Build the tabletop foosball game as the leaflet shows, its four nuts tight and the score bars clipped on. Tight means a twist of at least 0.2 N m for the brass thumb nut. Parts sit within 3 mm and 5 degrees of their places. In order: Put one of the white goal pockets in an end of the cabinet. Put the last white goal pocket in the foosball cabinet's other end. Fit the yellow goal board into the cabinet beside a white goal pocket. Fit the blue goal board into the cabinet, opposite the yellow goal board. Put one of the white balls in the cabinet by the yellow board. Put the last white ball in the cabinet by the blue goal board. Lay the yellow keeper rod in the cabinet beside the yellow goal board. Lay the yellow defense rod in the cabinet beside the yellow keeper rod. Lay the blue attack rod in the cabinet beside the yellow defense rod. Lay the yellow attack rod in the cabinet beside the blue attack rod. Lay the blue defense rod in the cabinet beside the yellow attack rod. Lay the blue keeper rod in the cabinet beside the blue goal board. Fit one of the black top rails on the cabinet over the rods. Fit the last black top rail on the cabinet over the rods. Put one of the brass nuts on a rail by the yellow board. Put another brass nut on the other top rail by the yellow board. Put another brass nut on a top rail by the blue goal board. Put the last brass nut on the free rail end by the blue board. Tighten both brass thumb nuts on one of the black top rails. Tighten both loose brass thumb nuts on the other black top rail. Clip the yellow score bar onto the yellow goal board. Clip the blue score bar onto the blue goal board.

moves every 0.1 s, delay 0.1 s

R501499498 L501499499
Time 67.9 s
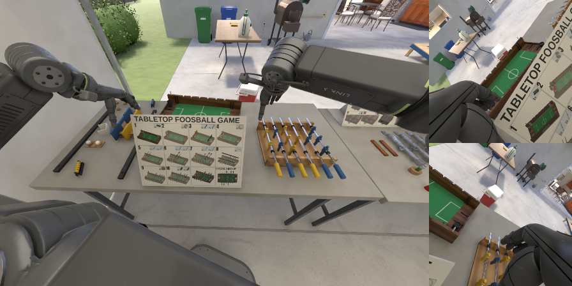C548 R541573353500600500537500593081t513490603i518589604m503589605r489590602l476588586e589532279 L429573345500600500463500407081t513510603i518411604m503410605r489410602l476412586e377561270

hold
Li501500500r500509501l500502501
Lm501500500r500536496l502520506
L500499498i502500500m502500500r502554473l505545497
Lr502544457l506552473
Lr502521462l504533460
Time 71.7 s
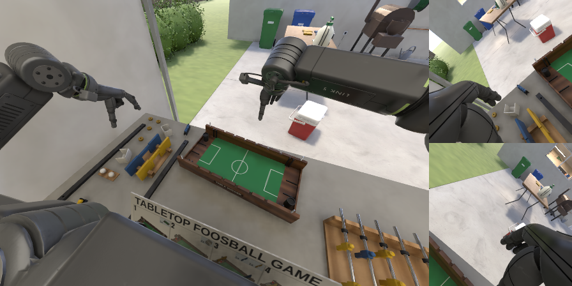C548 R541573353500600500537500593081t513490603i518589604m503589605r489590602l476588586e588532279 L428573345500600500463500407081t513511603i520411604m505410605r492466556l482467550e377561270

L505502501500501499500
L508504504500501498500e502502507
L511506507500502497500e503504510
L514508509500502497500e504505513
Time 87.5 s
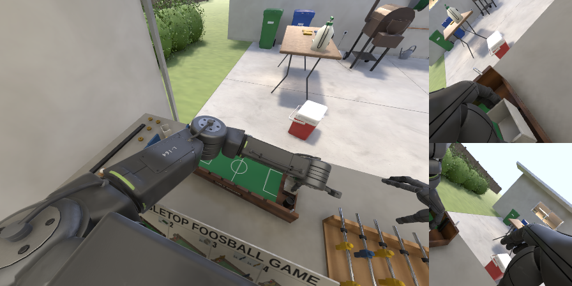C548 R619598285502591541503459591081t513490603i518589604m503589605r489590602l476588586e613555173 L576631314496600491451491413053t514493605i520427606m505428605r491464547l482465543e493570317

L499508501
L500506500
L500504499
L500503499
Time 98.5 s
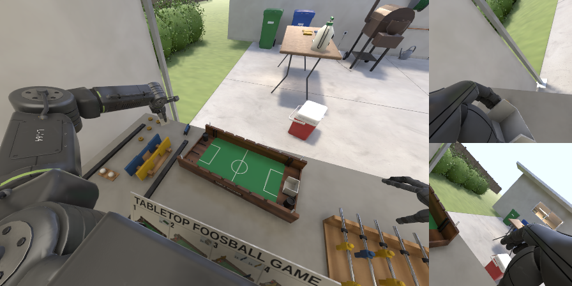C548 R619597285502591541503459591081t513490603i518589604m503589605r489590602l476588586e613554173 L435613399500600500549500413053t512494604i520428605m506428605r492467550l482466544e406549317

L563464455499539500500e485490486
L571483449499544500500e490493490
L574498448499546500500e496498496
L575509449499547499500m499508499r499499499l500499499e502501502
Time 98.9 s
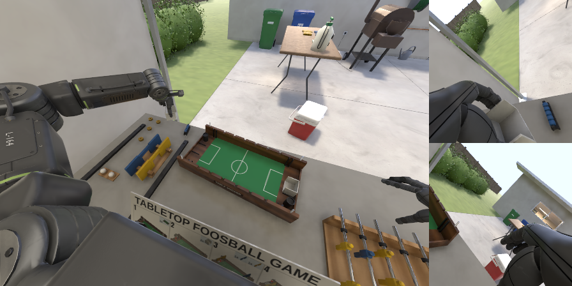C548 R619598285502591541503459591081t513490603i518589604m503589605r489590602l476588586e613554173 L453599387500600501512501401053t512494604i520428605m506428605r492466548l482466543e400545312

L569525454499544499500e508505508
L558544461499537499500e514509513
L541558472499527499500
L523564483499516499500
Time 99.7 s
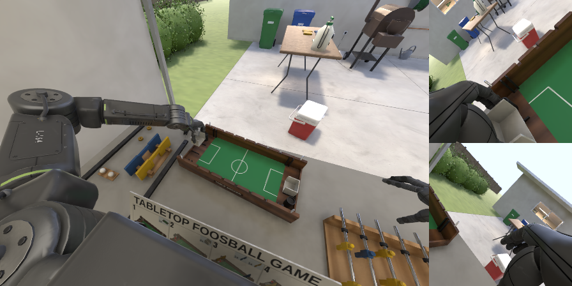C548 R619597285502591541503459591081t513490603i518589604m503589605r489590602l476588586e613554173 L481624368500600500452500412053t512494604i519428605m505428605r491465547l482465543e406552317

hold
hold
hold
hold
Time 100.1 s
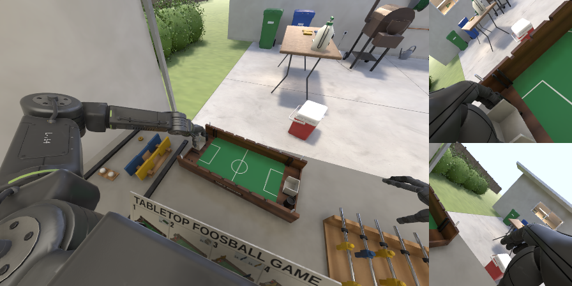C548 R619597285502591541503459591081t513490603i518589604m503589605r489590602l476588586e613554173 L481629368500600500451500413053t512494604i519428605m505428605r491465547l482465543e407554318

L499501498504499498500
L498502496507499497500
L498504495509499496500
L498506496508499496500
L499508496507499496500
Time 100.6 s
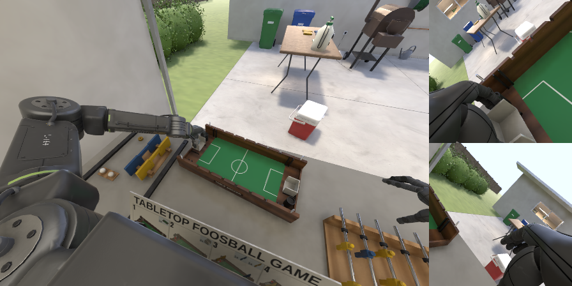C548 R619597285502591541503459591081t513490603i518589604m503589605r489590602l476588586e613554173 L481630367502600506452506412053t512494604i519428605m505428605r491465547l482465543e405556316

L498509497506500497500
L498507498504500498500
L497506499
hold
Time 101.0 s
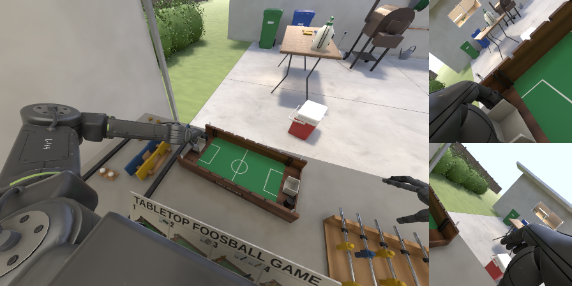C548 R619597285502591541503459591081t513490603i518589604m503589605r489590602l476588586e613554173 L481632367506599513453514413053t512494604i519428605m505428605r491465547l482465543e404559315

L498502499
L498501497
L497501496
L498502498496500502500e506493505
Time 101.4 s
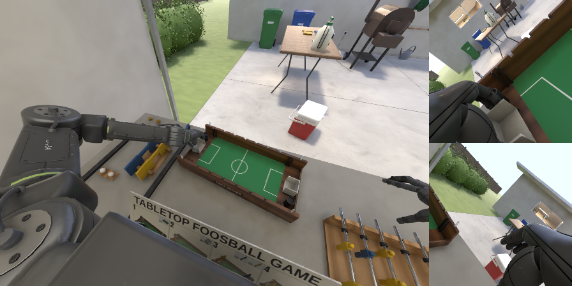C548 R619597285502591541503459591081t513490603i518589604m503589605r489590602l476588586e613554173 L480634367506599513453515413053t512494604i519428605m505428605r491465547l482465543e404560315

L500503502491500505500
L501504504490500506500
L501503504491500505500
L501502502494500503500
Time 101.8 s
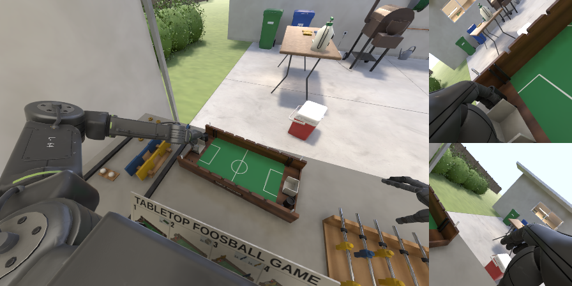C548 R619598285502591541503459591081t513490603i518589604m503589605r489590602l476588586e613554173 L480635367503600506453507412053t512493604i520428606m505428605r491465547l482465543e406558317

L500501501
hold
hold
hold
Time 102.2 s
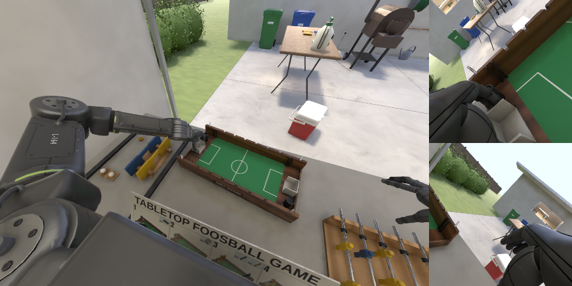C548 R619598285502591541503459591081t513490603i518589604m503589605r489590602l476588586e613554173 L480635367500600501452501412053t512494604i519428606m505428605r491465547l482465543e408556319

L499500500
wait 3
Lt500485499i500508499m500507499r500499500
Lt500494500i500503500m500503500
Lt500501500i500499500m500499500r500501500
Lt500501500i500499500r500501500
Lt500501500i500498500m500498500
Lt500502500i500498500m500498500
L500499499t500505500i500496500m500495500
L500499499t500507500i500493500m500493500r500500503l500501501
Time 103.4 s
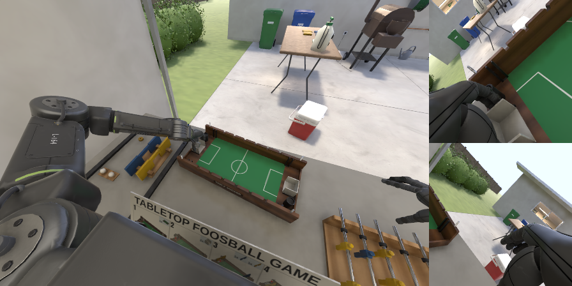C548 R619598285502591541503459591081t513490603i518589604m503589605r489590602l476588586e613554173 L480636367500600501452501412059t512497604i520425605m505425605r491465547l482465543e408556318

Lr500501503l501502504
Li500496500r500501506l500501503
L499498499l500501505
L499488500l500501503
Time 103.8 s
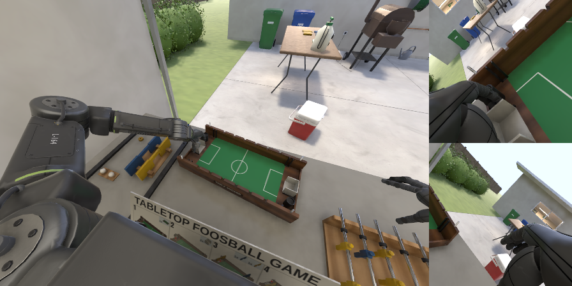C548 R619598285502591541503459591081t513490603i518589604m503589605r489590602l476588586e613554173 L480635367500600501452501412072t512503604i520419605m505419605r492466552l482466546e408556318

L498474500r500500502l501501503
L496452500500501500500r500500502
L493436498500504500500
L481431493499514500500l500500501
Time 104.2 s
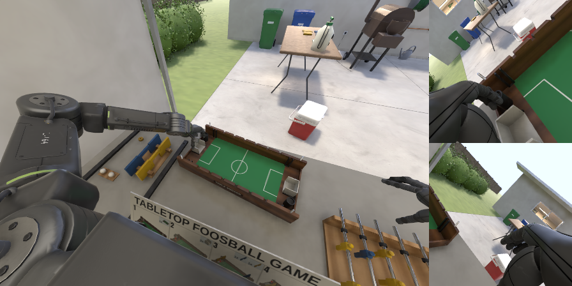C548 R619598285502591541503459591081t513490603i518589604m503589605r489590602l476588586e613554173 L480626367500600501452501412072t512503604i520418605m505419605r492467555l482467549e406554317

L467437488499527500500
L453455483498539500500
L445473480499547500500
L443490479499550499500
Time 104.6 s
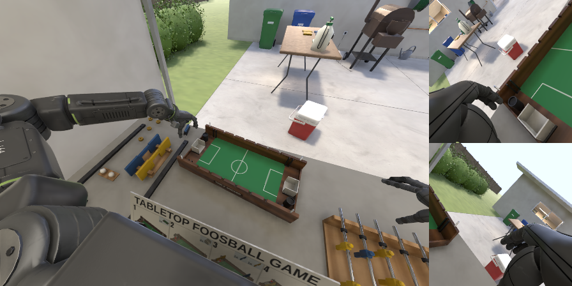C548 R619598285502591541503459591081t513490603i518589604m503589605r489590602l476588586e613554173 L469608364499600500429499430072t512503604i520418605m505419605r492466555l482467550e395549307

L445501480500550499500
L452513482499544498500
L460523484500537499500
L472530489499526499500
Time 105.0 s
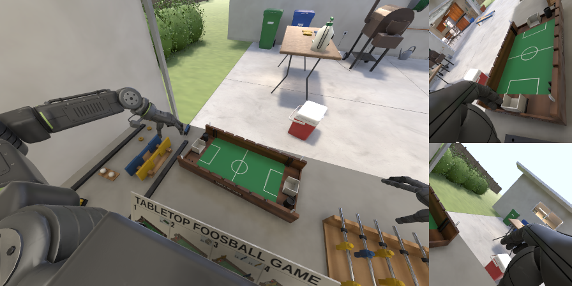C548 R619598285502591541503459591081t513490603i518589604m503589605r489590602l476588586e614554173 L452608358500600500403500475072t512503604i520418605m505419605r492466555l482467550e387552296

L483531493500516500500
L492523497
hold
hold
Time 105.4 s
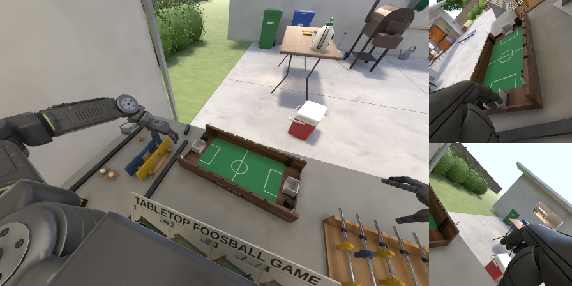C548 R619598285502591541503459591081t513490603i518589604m503589605r489590602l476588586e614554173 L447617356500600500400500494072t512503604i520418605m505419605r492466555l482467550e387554296

hold
hold
R500498499 L500498499
R500493499e500494500 L500493499e501491501
R500485499e500486500 L500485499e501483501
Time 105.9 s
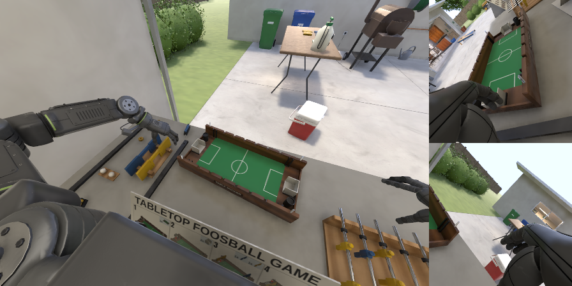C548 R619598285502591541503459591081t513490603i518589604m503589605r489590602l476588586e614554173 L447618356500600500400500494072t512503604i520418605m505419605r492466555l482467550e387554296

R499476499e500475501 L499476499e501473502
R500469499e500469500 L499469499e501469501
R499463499e500467500 L499463499e500468500
R500462499e500468500 L500462499e500469500
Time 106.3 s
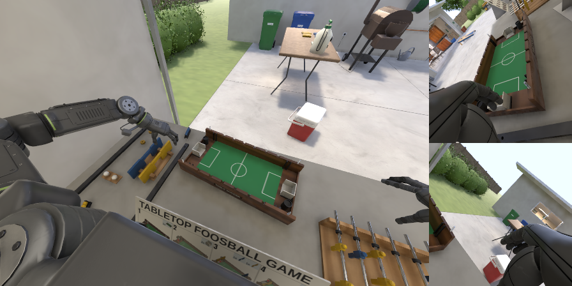C548 R619598285502591541503459591081t513490603i518589604m503589605r489590602l476588586e613554173 L446618356500600500400500494072t512503604i520418605m505419605r492466555l482467550e387554296

R500466499e500470500 L500466499e500470500
R500469499e500471500 L500468499e500470501
R500471499e500471501 L500471499e501470501
R500475499e501471501 L500475499e501470502
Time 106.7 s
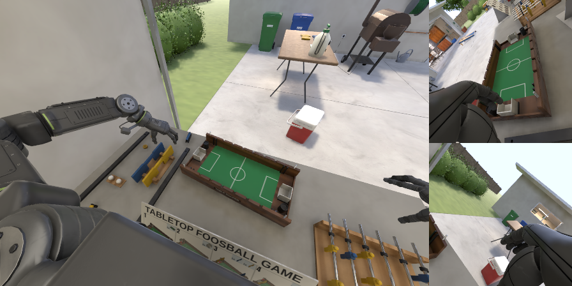C548 R619596285502591541503459591081t513490603i518589604m503589605r489590602l476588586e613555173 L446616356500600500400500494072t512503604i520418605m505419605r492466555l482467550e387555296

R500483499e501478501 L500484499e502478502
hold
hold
hold
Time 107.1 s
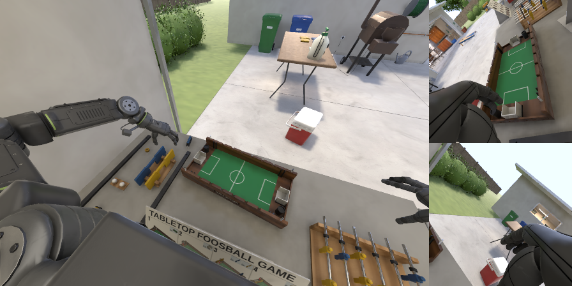C548 R619598285502591541503459591081t513490603i518589604m503589605r489590602l476588586e614554173 L447618356500600500400500494072t512503604i520418605m505419605r492466555l482467550e387554296

R499499499 L498500499500501500500t500498500
L492509497500505500500t500493500i500506500m501506500
L485521495500511500500t500487500i500511500m501512500
L476536493500518500500t500487500i500511500m500512500
L470546492500523500500t500488500i500511500m500512500
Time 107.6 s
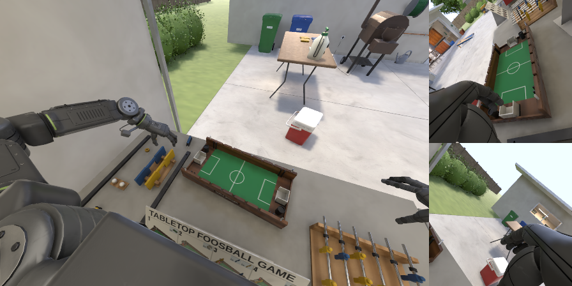C548 R619598285502591541503459591081t513490603i518589604m503589605r489590602l476588586e613554173 L445621355500600500400500498060t512497604i520424605m506424605r492466555l482467550e387554297

L468548490500524500500t500490500i500511500m500510500
L471544489500523500500t500496500i500502500m500502500
L477535490500519500500t500501500i500501500m500501500
L483526493500514500500t500498500i500503500m500503500
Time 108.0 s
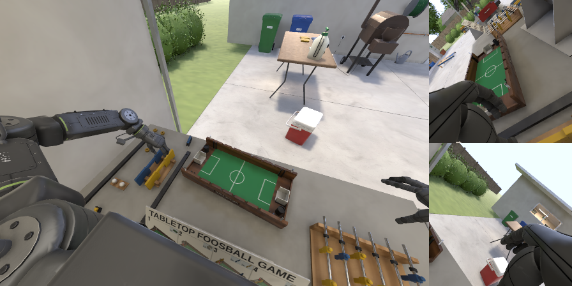C548 R619598285502591541503459591081t513490603i518589604m503589605r489590602l476588586e614554173 L435636353500600500403500524035t512484604i520436606m505437605r492466555l482467550e390556301

L490516495500509500500t501495499i500505499m500505499
Lt500499500i500502500m500502500
Lt500498500i500502500m500501500
Lt500493499i500504499m500504499r500500499l500500499
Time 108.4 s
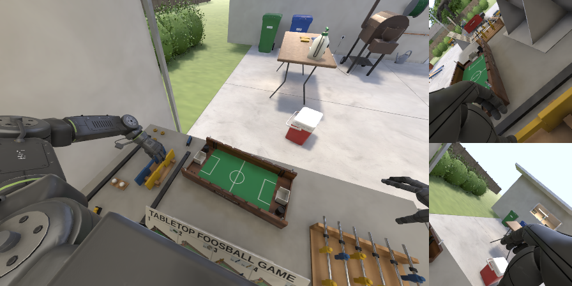C548 R619598285502591541503459591081t513490603i518589604m503589605r489590602l476588586e613554173 L431643351501600499407501536030t513482604i520439605m505440605r492466555l482467550e393559304

Lt500499500i500501500m500501500r500499500l501500500
Lm500499500
L500505499r500500501l500500501
L501514498500500501500
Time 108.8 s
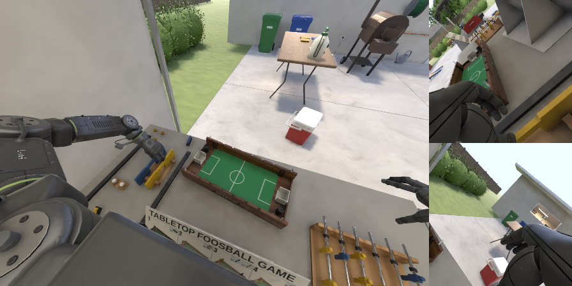C548 R619598285502591541503459591081t513490603i518589604m503589605r489590602l476588586e613554173 L431643351500600499407501537026t513479604i520441605m505441605r492466555l482467550e393559304

L502523497e506512505
L503529497e508514506
L503530497e509515507
L502526498501500500500e509511507
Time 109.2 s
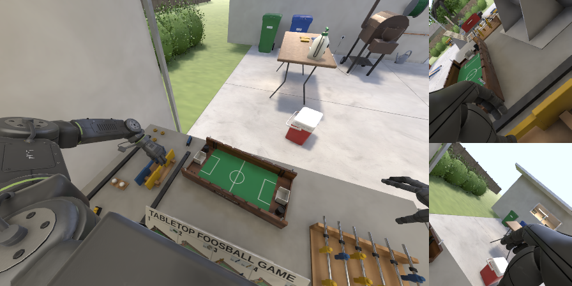C548 R619598285502591541503459591081t513490603i518589604m503589605r489590602l476588586e613554173 L431649350500600499407500537030t512482604i520440605m505439605r492466556l482467550e394561306

L501519498
hold
hold
hold
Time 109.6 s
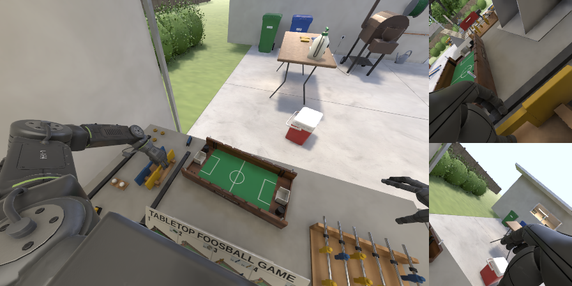C548 R619598285502591541503459591081t513490603i518589604m503589605r489590602l476588586e613554173 L432656350500600500407500537030t512482604i520440605m505439605r492466556l482467550e397565308

L500500499
hold
Lt500498500i500503500m500502500
Lt500495500i500505500m500505500
Li500505500
Lt500496500i500505500m500505500
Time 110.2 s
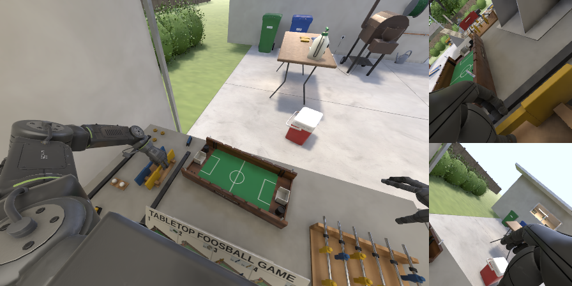C548 R619598285502591541503459591081t513490603i518589604m503589605r489590602l476588586e613554173 L432657350500600500407500537026t513480604i520442605m505441605r492466556l482467550e397565308

Lt500497500i500505500m500505500
Lt500497500i500505500m500505500
Lt500497500i500505500m500505500
Lt500496500i500505500m500505500
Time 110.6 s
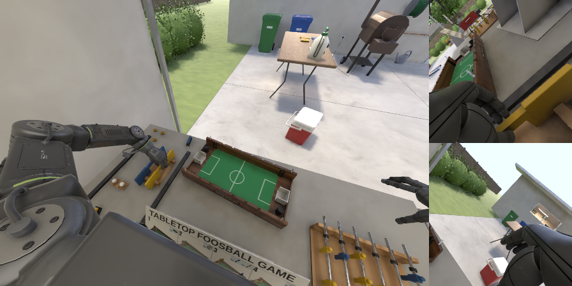C548 R619598285502591541503459591081t513490603i518589604m503589605r489590602l476588586e613554173 L432657350500600500407500537015t513475604i520448605m505448605r492466556l482467550e397565308

Lt500496500i500505500m500505500
Lt500496500i500506500m500505500
L499499499t500501500i500501500m500505500
L499497499t500495499i499503499m500501499r500500499l500500499
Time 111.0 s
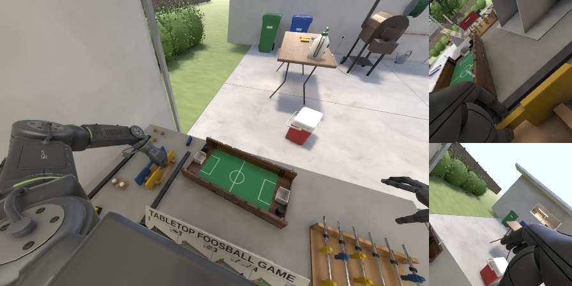C548 R619598285502591541503459591081t513490603i518589604m503589605r489590602l476588586e613554173 L432657350500600500407500537008t513473605i520453606m506453606r492466556l482467550e397565308

L499494499t501488496i499505497m499503497r500500498l500500498
L499483499t502481493i498507496m499505496r500500497l501500498
L501470499i498508497m499507497l501499498
L504451500t502484494m500507497r500500498l501499498
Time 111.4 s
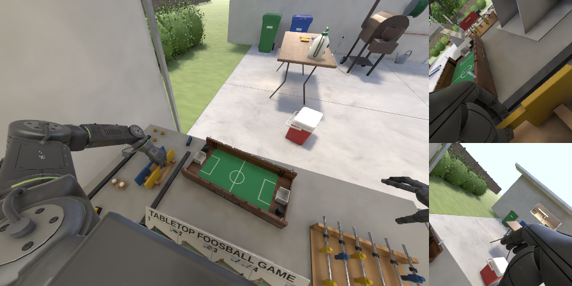C548 R619598285502591541503459591081t513490603i518589604m503589605r489590602l476588586e613554173 L432655350499600500407500537006t513472604i520454605m505453605r492466554l482467549e396564307

L510438501500501500500i498509497r500500498l501500498
L526436506500502500500i498510496m500508496r500500498l500500498
L543444511499503500500r500500498l500500498
L560460516499504500500e520489525
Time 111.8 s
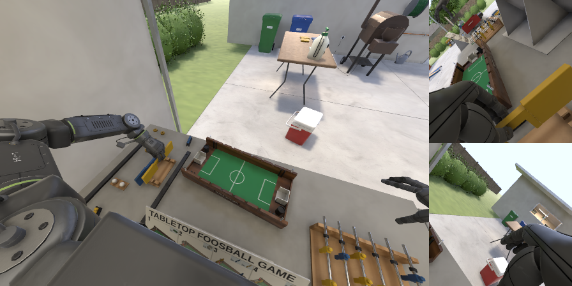C548 R619598285502591541503459591081t513490603i518589604m503589605r489590602l476588586e614554173 L435638351499600500407499537005t513471604i519453606m506453605r492466552l483467546e391558302

L571475520499505500500r500500498l500500498e534492537
L577486521500505499500e542495541
L580491520500505499500e549498542
L579494518500505499500t501485495r500499498l500499499e553500539
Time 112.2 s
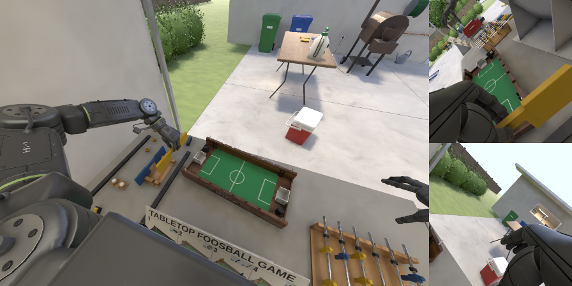C548 R619598285502591541503459591081t513490603i518589604m503589605r489590602l476588586e614554173 L456628357499600499409499542005t513471604i519454606m506453605r492466549l482467544e400556312

L575498517500505499500e557502536
L562510514501504499500e553509530
L547523511501503499500
L528531507
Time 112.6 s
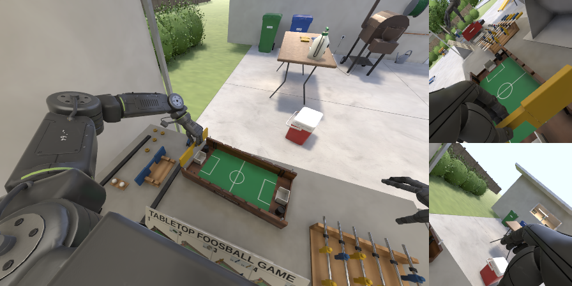C548 R619598285502591541503459591081t513490603i518589604m503589605r489590602l476588586e613554173 L480627363499600499412500547005t512471604i519454605m506453605r492466548l482466543e417556324

L514531503r500499499l500499499
L504522501
hold
L499503499501500500500
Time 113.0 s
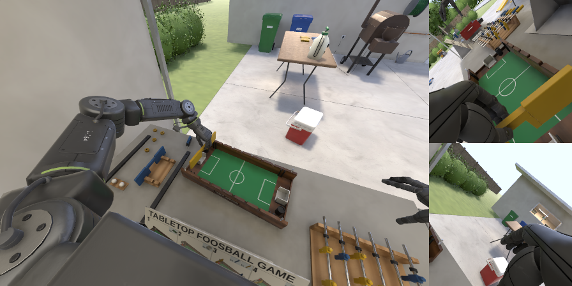C548 R619598285502591541503459591081t513490603i518589604m503589605r489590602l476588586e613554172 L487637364500600499413500548005t512471604i519454605m506453605r492465547l482465542e426562327

hold
hold
hold
L499500497500498496500
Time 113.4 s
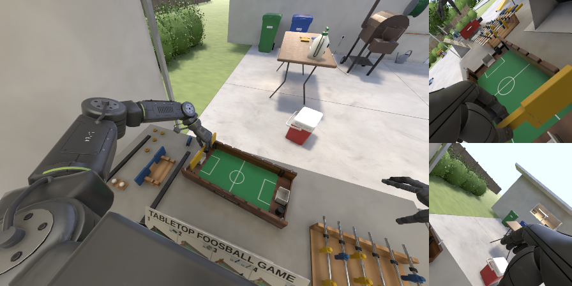C548 R619598285502591541503459591081t513490603i518589604m503589605r489590602l476588586e613554172 L487637364500600500413500549005t512471604i519454605m506453605r492465547l482465542e426562327

L498500495500497493500
L498502495500497493500
L498503496
L498505497t502484494i499508497r499499500
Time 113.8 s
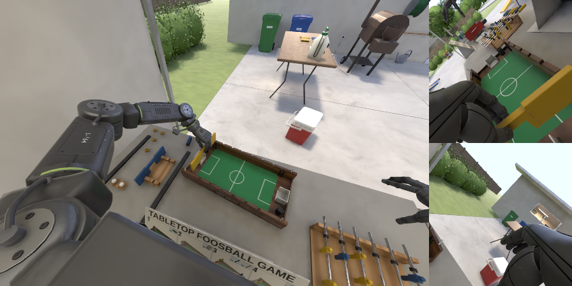C548 R619598285502591541503459591081t513490603i518589604m503589605r489590602l476588586e613554172 L487638363505600500412505546005t512471604i519454605m506453605r492465547l482465542e423564326

L499505497
L498505497
L498504497499500500500
L498503498498500501500
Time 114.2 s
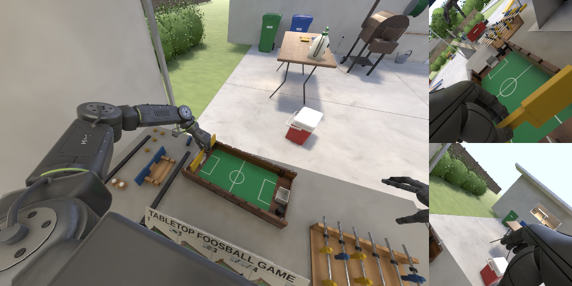C548 R619598285502591541503459591081t513490603i518589604m503589605r489590602l476588586e613554172 L487640363507600500411506546005t512471604i520454606m506453605r491464547l482465542e423565325

L499503499
L499503499498500501500
L499503499498500501500
L499503499
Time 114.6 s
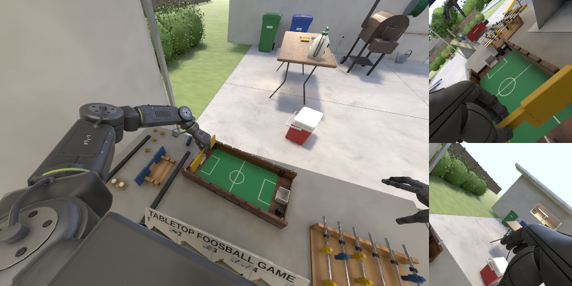C548 R619598285502591541503459591081t513490603i518589604m503589605r489590602l476588586e613554172 L487641363506600498411506546005t512471604i520454606m506453605r491464547l482465542e424566325

hold
L500502497
L501501497
Lt503484495m498508496
